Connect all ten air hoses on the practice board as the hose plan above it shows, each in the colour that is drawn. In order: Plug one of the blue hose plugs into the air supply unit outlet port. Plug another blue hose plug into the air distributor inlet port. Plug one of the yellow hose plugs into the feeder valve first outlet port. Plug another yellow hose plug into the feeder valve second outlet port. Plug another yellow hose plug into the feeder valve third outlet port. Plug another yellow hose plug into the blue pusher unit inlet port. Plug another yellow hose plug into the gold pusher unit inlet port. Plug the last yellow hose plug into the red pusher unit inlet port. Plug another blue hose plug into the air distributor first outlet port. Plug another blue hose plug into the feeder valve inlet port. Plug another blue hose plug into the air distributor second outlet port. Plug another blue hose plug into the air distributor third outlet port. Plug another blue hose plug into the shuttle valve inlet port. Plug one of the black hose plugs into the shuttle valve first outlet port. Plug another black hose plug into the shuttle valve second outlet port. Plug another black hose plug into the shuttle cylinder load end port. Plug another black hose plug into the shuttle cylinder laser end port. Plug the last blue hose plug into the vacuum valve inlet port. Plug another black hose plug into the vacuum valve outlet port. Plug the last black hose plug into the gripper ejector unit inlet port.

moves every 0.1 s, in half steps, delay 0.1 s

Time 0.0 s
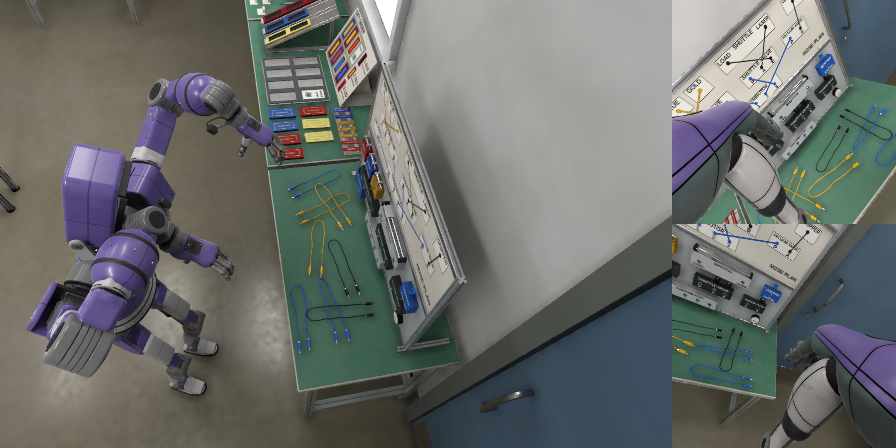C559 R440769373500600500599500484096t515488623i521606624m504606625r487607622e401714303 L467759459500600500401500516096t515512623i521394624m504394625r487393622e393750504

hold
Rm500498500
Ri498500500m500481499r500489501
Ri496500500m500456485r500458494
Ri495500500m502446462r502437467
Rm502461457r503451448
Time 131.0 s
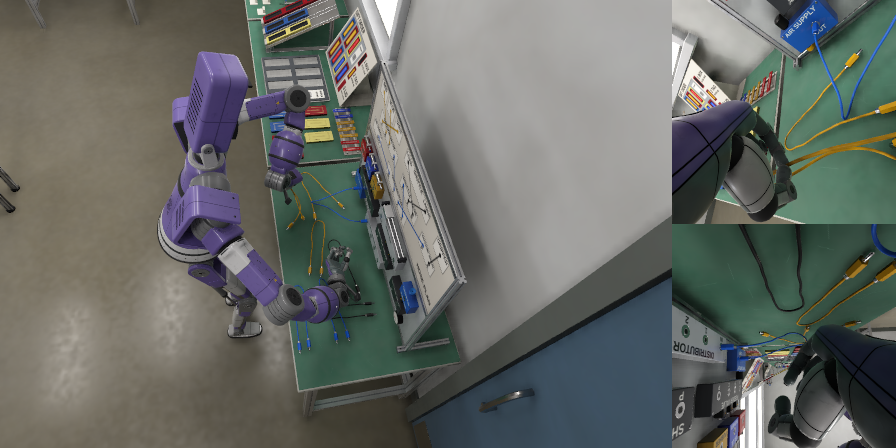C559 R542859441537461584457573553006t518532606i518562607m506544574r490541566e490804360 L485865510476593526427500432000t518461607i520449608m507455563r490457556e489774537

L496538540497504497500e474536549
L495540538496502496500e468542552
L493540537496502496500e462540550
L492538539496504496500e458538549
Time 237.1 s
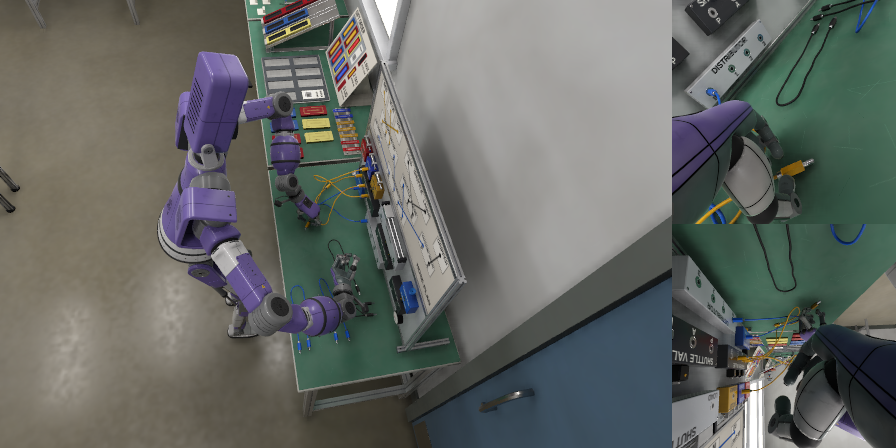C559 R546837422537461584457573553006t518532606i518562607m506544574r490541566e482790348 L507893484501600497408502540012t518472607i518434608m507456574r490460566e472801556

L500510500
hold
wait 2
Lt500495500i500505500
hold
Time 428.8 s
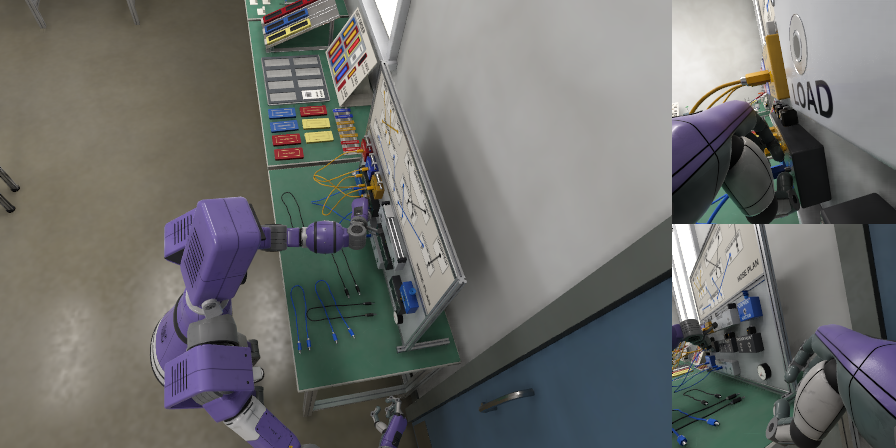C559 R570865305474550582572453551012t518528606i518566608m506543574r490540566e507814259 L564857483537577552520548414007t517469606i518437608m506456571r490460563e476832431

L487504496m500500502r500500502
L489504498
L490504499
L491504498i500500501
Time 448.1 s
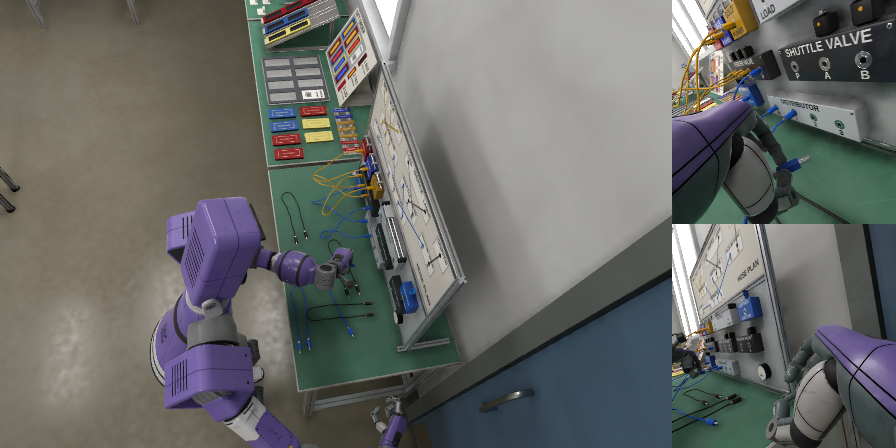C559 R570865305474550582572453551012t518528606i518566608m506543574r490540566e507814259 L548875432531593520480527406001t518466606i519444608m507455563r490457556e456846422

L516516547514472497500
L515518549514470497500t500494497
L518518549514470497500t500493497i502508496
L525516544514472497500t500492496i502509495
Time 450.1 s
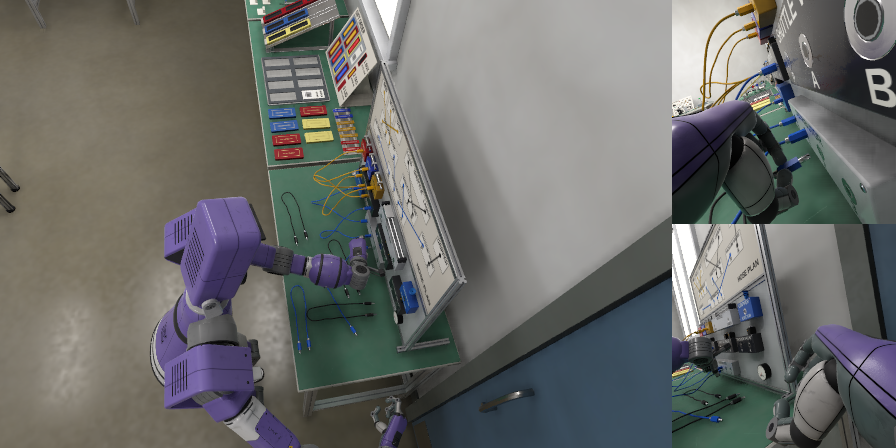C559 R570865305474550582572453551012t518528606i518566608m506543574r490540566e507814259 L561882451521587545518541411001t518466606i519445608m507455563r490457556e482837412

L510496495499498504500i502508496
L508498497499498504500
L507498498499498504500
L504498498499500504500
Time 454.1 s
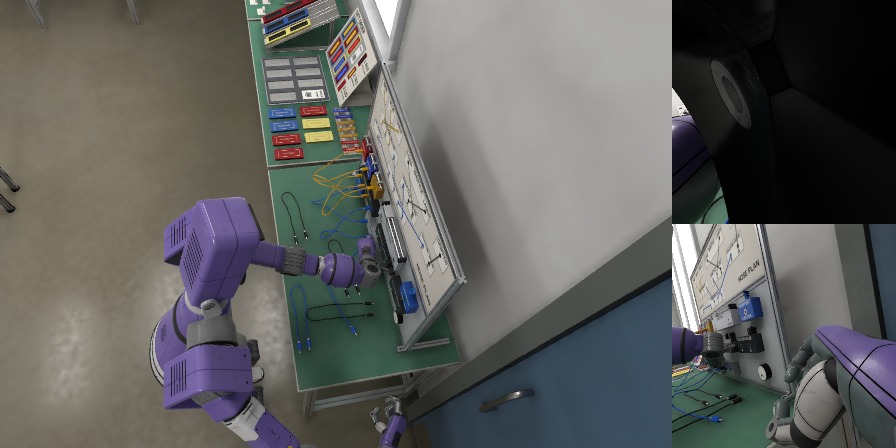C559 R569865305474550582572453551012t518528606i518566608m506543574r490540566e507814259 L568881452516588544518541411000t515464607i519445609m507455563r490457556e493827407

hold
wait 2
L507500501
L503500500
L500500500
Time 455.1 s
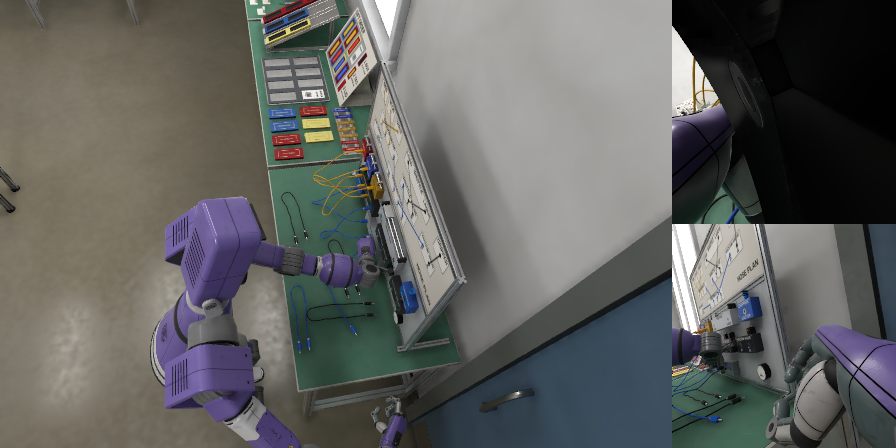C559 R570865305474550582572453551012t518528606i518566608m506543574r490540566e507814259 L567881451517588544518541411000t517465607i519445609m507455563r490457556e491830408

Lt504476483i506522482
L493500499i505522482
Lt504476482
hold
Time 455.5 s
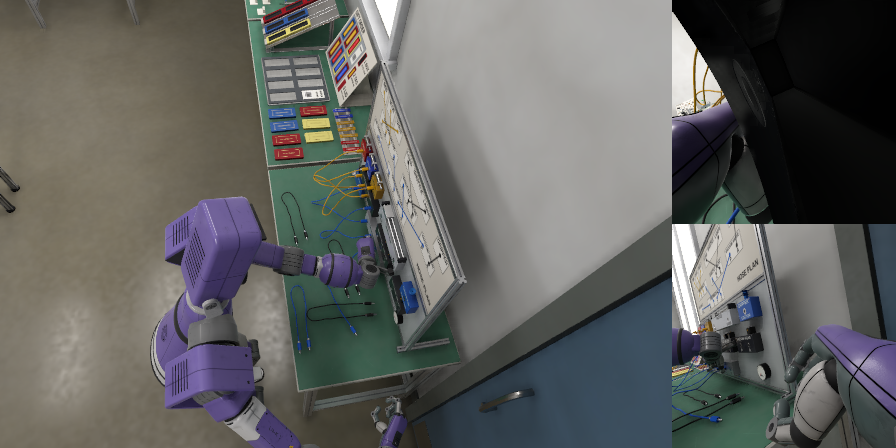C559 R570865305474550582572453551012t518528606i518566608m506543574r490540566e507814259 L567881451517588544518541411000t517465607i519445609m507455563r490457556e490830408

hold
L496500502
L499500501t503481487i504518487
Lt501493496i501507496
L499500501t500501500i500499500
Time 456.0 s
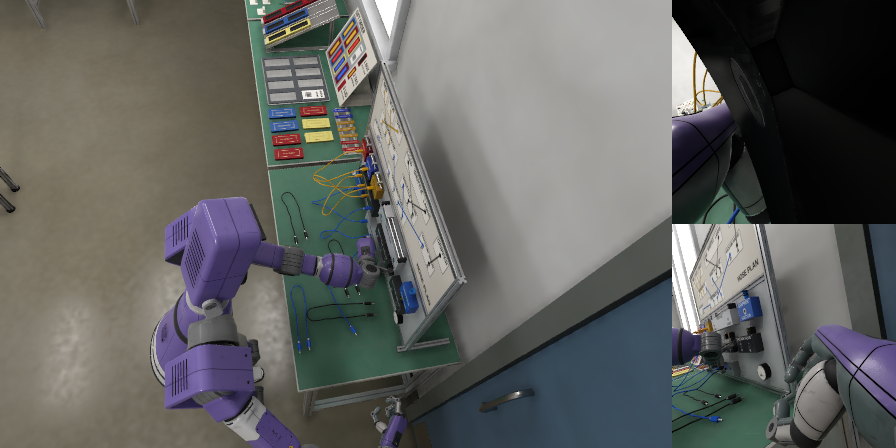C559 R570865305474550582572453551012t518528606i518566608m506543574r490540566e507814259 L567881451516588544518541411000t517465607i519445609m507455563r490457556e491829408

Lt500501500
Lt500502500i500498500
Lt500503500i500497500
Lt500506500i499493499m500501502r500501502
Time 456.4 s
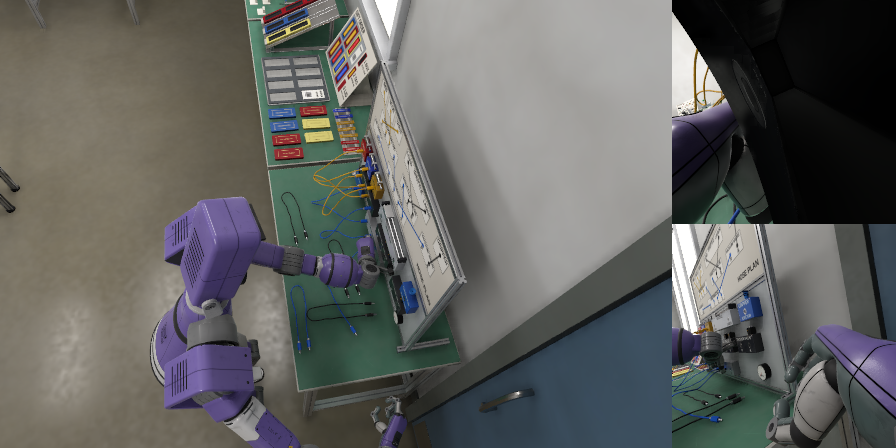C559 R570865305474550582572453551012t518528606i518566608m506543574r490540566e507814259 L567881451516588544518541411003t517467607i519444609m507455563r490457556e491830408

Lt500506499i499492499m500501505r500501505
Lt500502499i499495499m500500506r500503506
Lt501498500m500500506r500502506
Lm499501505r500501505
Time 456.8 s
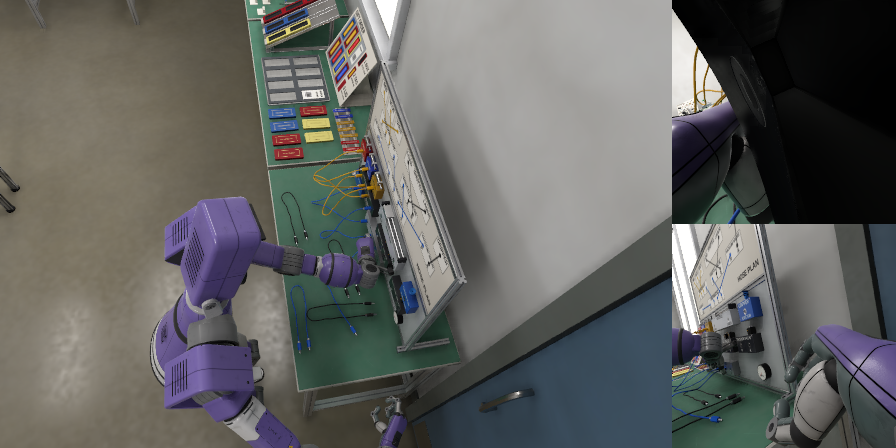C559 R570865305474550582572453551012t518528606i518566608m506543574r490540566e507814259 L567881452516588544518541411012t517472606i518436608m507455568r490460561e491830408

Lm499501504
Lm500500502r500500502
Lm500500502
hold
L499500499
L484496496500502500500
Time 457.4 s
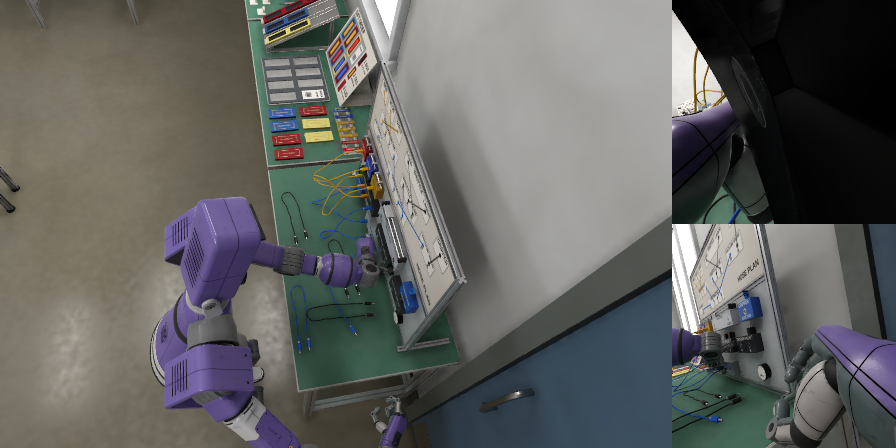C559 R570865305474550582572453551012t518528606i518566608m506543574r490540566e507814259 L567881452516588544518541411009t518470607i518436608m506457574r490460566e491830408

L469488493500504500500
L456474486500512500500e429548536
L447460478500518500500
L438460470496524499500
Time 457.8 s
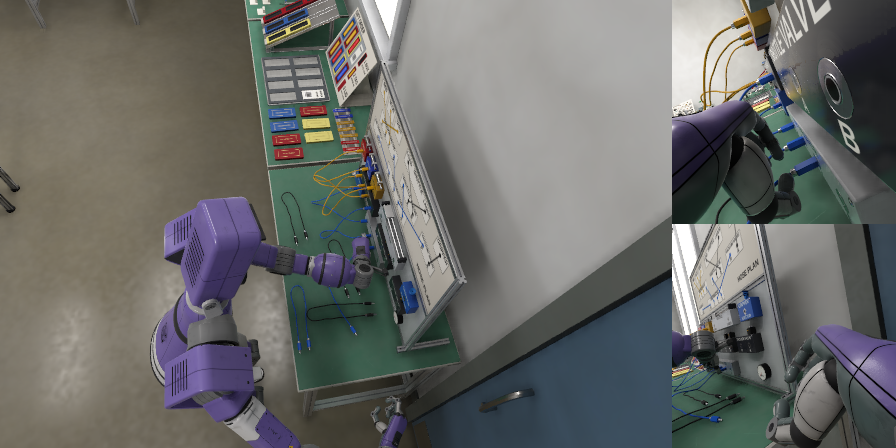C559 R570865305474550582572453551012t518528606i518566608m506543574r490540566e507814259 L560876449519588543512541410009t518470607i518436608m506457574r490460566e476839415

L437468462491524498500
L437476453487526496500
L441482449483526495500e422520526
L443488447481526497500
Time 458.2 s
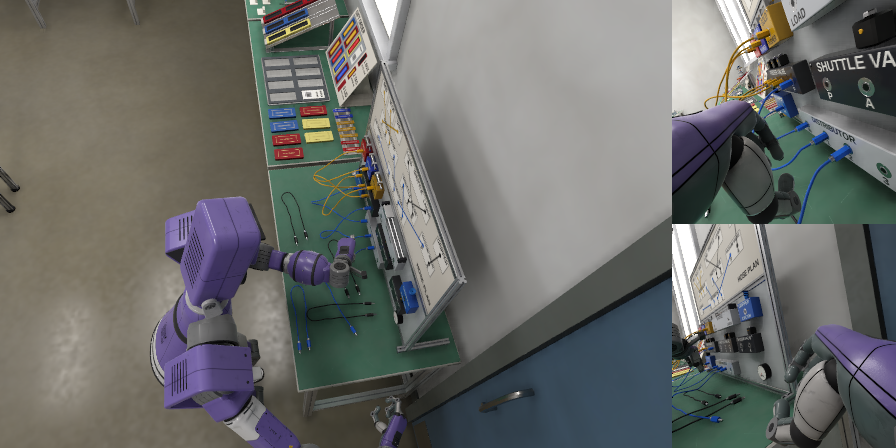C559 R570865305474550582572453551012t518528606i518566608m506543574r490540566e507814259 L547870439529590531496534406009t518470607i518436608m506457574r490460566e457846421

L447494446484526499500
L451500441489528500500
L461506439492528503500
L465508438493530505500e459500512
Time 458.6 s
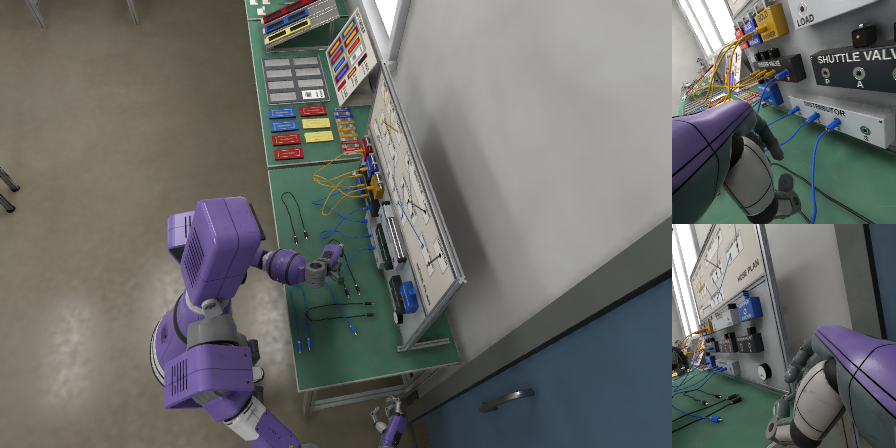C559 R570865305474550582572453551012t518528606i518566608m506543574r490540566e507814259 L537869428534592517479525405009t518470607i518436608m506457574r490460566e446848423

L468508438495532506500
L468506438495532506500
L469504436495530506500
L469506436495530506500
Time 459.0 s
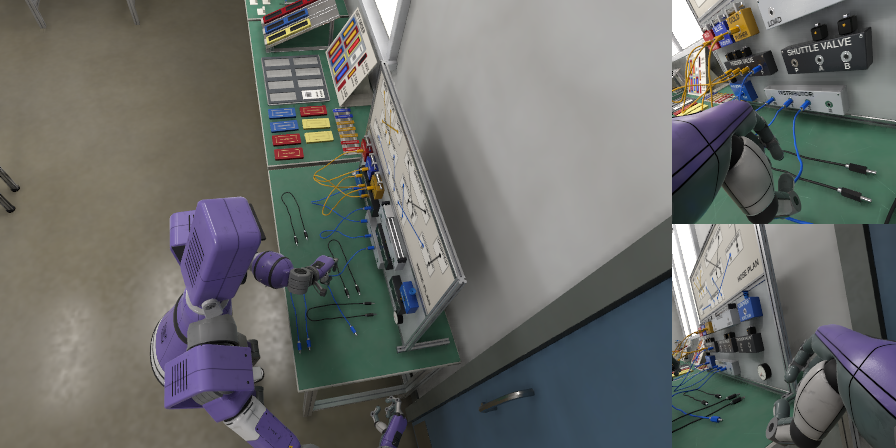C559 R570865305474550582572453551012t518528606i518566608m506543574r490540566e507814259 L529870414533594505457520412009t518470607i518436608m506457574r490460566e438848425

L469510433495530506500e478496509
L469512431495532506500
L472512433495532506500
L472512433495530506500
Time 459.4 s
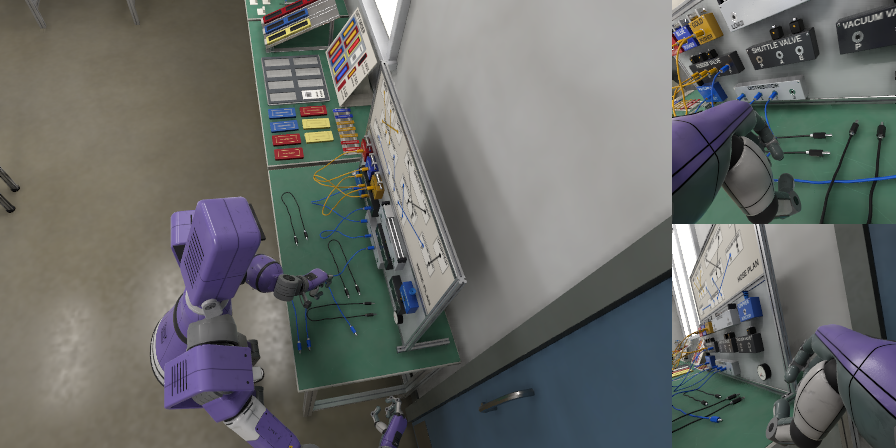C559 R570865305474550582572453551012t518528606i518566608m506543574r490540566e507814259 L521872397529596493435514426009t518470607i518436608m506457574r490460566e432847426

L472508430495532506500
L467508432495532506500e492498506
L465510438495530506500
L469520439496530504500
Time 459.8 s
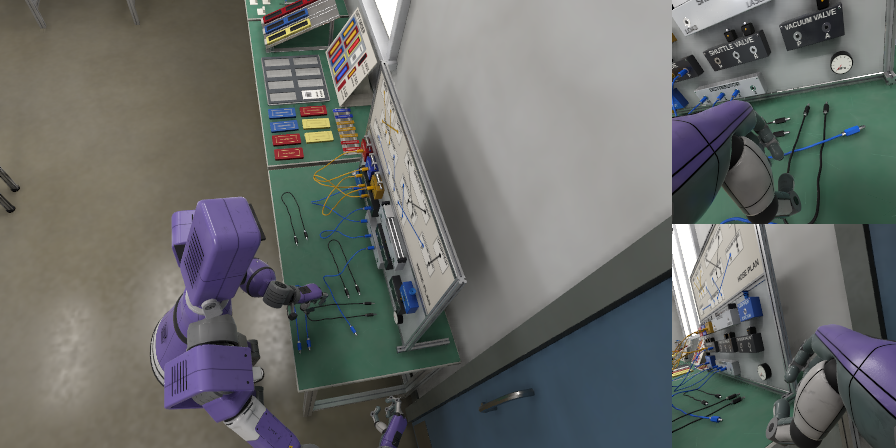C559 R570865305474550582572453552012t518528606i518566608m506543574r490540566e507814259 L514874381522596484418509443009t518470607i518436608m506457574r490460566e430847427

L472532439496532504500
L475542442497532503500
L475546442497532503500
L476546443497532503500e507498504
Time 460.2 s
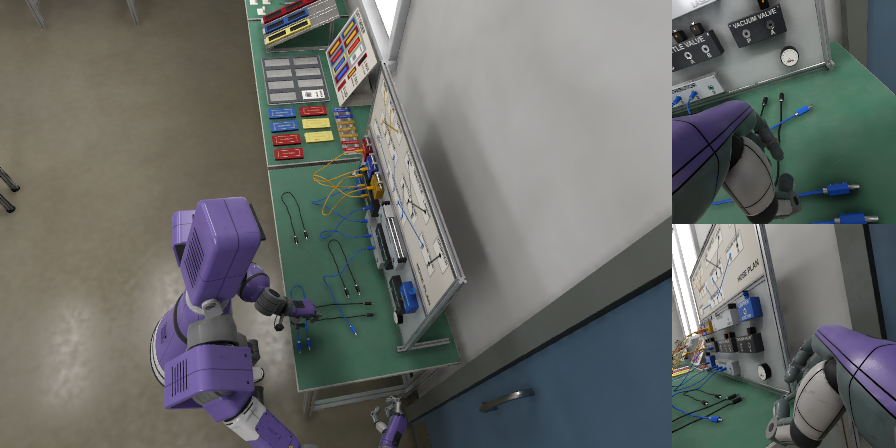C559 R570865305474550582572453551012t518528606i518566608m506543574r490540566e507814259 L508882368514596478407505464009t518470607i518436608m506457574r490460566e428847426

L478544447497530503500
L483534460499522504500
L487522472499514501500
L494510486500508500500
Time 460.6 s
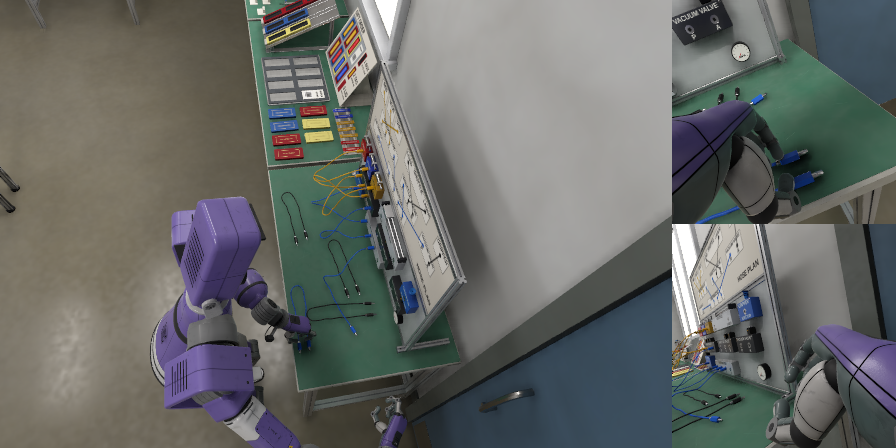C559 R570865305474550582572453552012t518528606i518566608m506543574r490540566e507814259 L503890357507596475402503482009t518470607i518436608m506457574r490460566e430847426

hold
hold
hold
hold
L501504501
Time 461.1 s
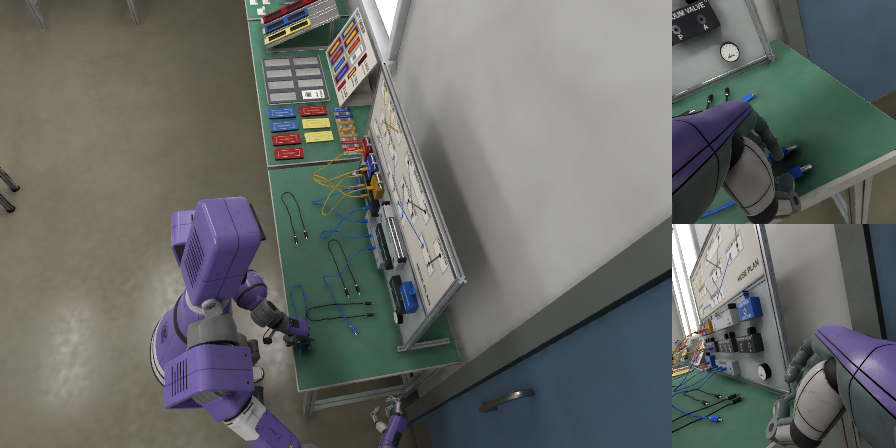C559 R570865305474550582572453551012t518528606i518566608m506543574r490540566e507814259 L503891356507597475401503485009t518470607i518436608m506457574r490460566e430847426

L503512503499498499500
L502518504
L500522503
L500518500
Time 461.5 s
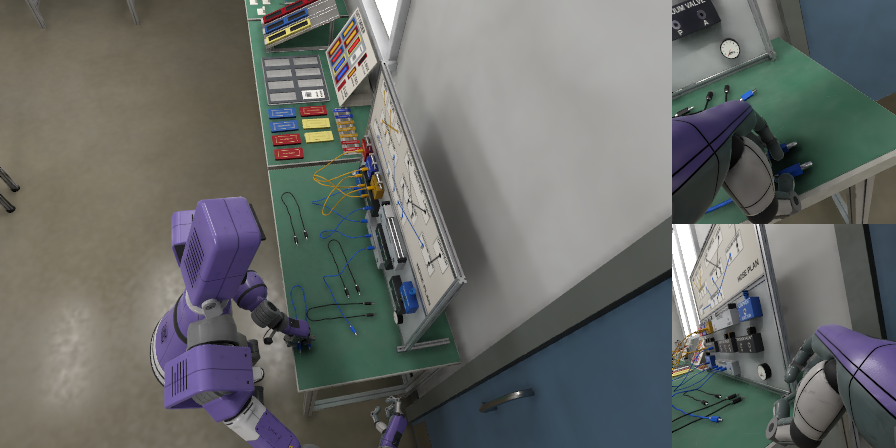C559 R570865305474550582572453551012t518528606i518566608m506543574r490540566e507814259 L503894357507596474401503484009t518470607i518436608m506457574r490460566e429847426

L499512499
L499512499
Li500498502
hold
Li499498503
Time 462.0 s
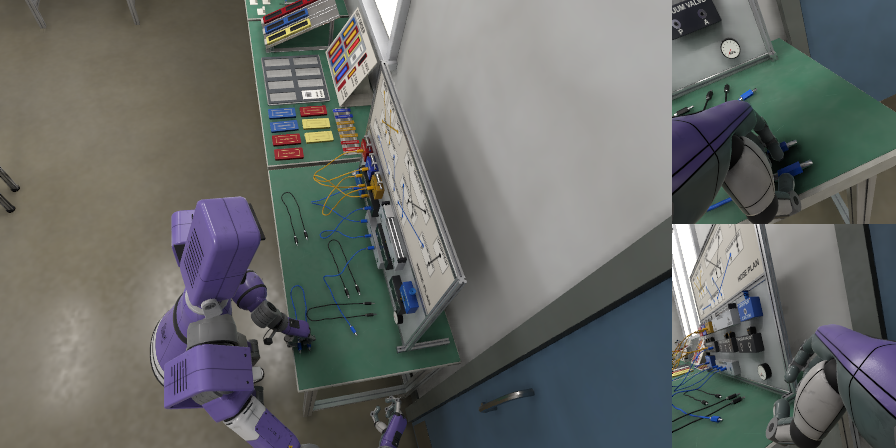C559 R569865305474550582572453551012t518528606i518566608m506543574r490540566e507814259 L504895357509596474401505483008t518470607i518437606m506457574r490460566e429847426

hold
L499508499i499497504
L499504499
L499504499
Li499497502
